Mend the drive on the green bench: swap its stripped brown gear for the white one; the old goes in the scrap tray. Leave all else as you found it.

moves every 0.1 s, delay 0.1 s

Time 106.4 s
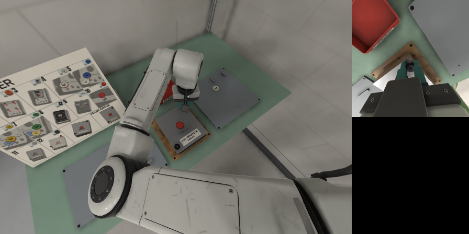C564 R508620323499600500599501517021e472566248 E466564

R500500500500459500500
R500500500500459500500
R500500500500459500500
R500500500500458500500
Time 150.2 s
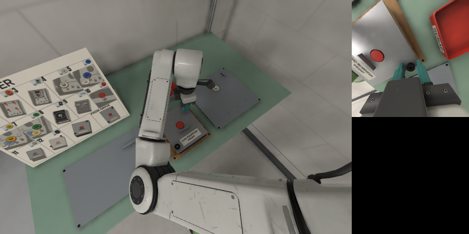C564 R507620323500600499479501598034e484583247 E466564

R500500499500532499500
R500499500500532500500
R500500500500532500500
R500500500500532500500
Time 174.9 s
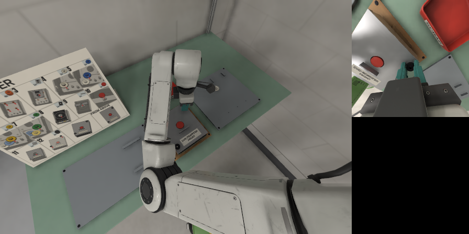C564 R507620323501600499487501599021e489587247 E466564

R500500500499462500500
R500500500500462500500
R500499500500461500500
R500499500499465500500
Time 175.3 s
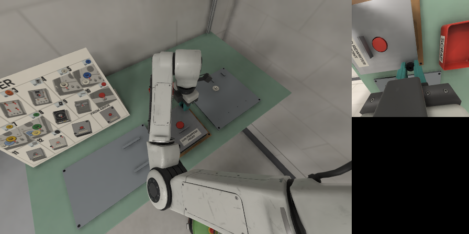C564 R507620323501600499437501577021e493591247 E466564

R501499500499479500500
R501499500500492500500
hold
hold
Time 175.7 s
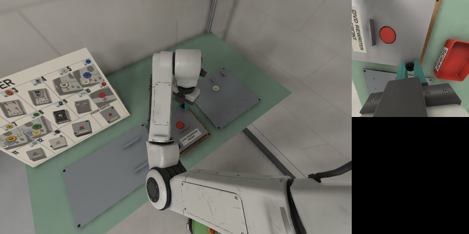C564 R507620323501600499419502558021e492590247 E466564

R500500500500500500500
R500499500
Re496496499
hold
R500500500
hold
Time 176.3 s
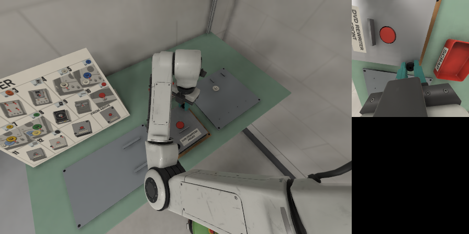C564 R507620323502600499419502558021e492590247 E466564

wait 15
R500500500500500500514
R500500500500500500512
hold
hold
hold
hold
hold
hold
hold
hold
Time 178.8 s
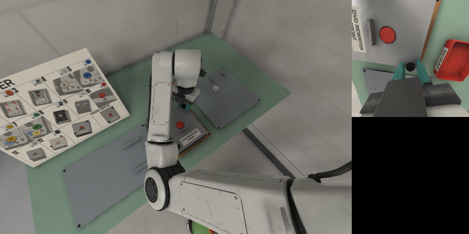C564 R507620323502600499419502558033e492590247 E466564

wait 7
R500499500500507500500
R500499500500519500500
R500500499500529500500
R500500499500532500500
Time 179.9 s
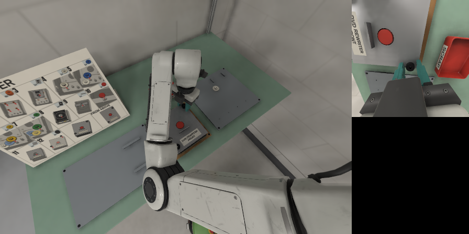C564 R507620324501600499426502567033e490588247 E466564

R500500500501532500500
R500499500500532499500
R500499499500532499500
R500500499500532500500
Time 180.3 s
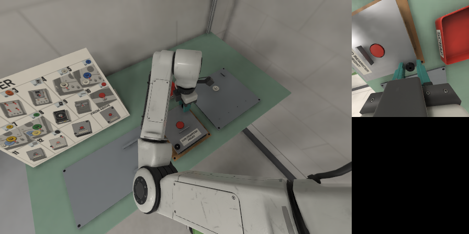C564 R507620323501600499464501593033e485584247 E466564

R500500500501532500500
R500500500500532500500
R499499500500532500500
R500500500500532499500
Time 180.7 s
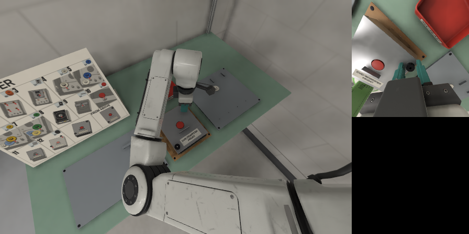C564 R507620323500600499510501599033e481579247 E466564

R500499499500532499500
R500500500500532500500
R500499500501532500500
R500500500501532500500
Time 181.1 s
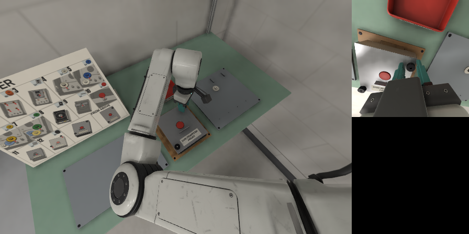C564 R507620323500600498554501584033e477573247 E466564

R501499499500532500500
R501500500500532500500
R500500500500532500500
R500500500500532499500
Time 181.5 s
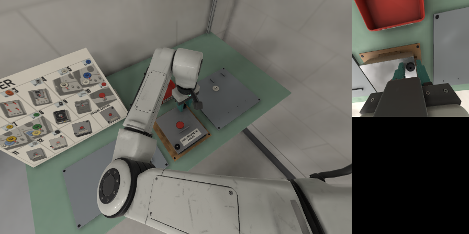C564 R508620323500600499586501551033e474568248 E466564

R500499500500532499500
R500499500500532500500
R500500500501532500500
R501500500501532500500
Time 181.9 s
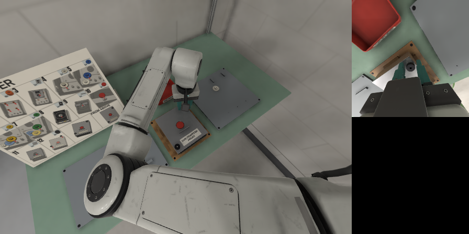C564 R508620323500600499600500507033e471563249 E466564

R500499500500532500500
R500499500500532500500
R500500500500532500500
R500500500500525500500
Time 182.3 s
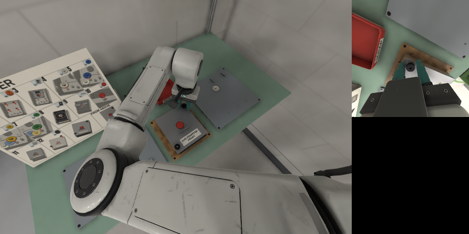C564 R507620323500600500592500462033e469559250 E466564

R500500500500512500500
hold
R500499500
R500499501500500500500
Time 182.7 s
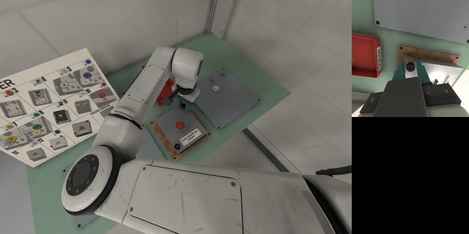C564 R507620323500600500582500442033e468556250 E466564

hold
R500500500
hold
hold
hold
R500500500500500500496
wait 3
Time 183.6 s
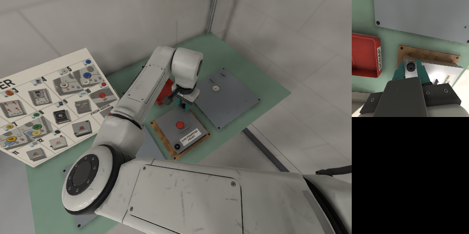C564 R507620323500600500581500442033e468556250 E466564

hold
R500499500500500500496
hold
R500499500500500500496
